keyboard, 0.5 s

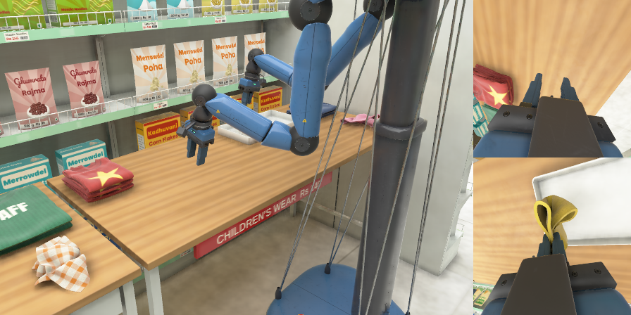R 33 497 1748, -22 97 -7, 69 21 69, 8. L -141 511 1189, -18 97 19, 68 26 -69, 40. Base. Camera 1454, -1 40 92, 100 1 0

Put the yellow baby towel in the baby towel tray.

R> d2 f19 w1 k2 j1 x3
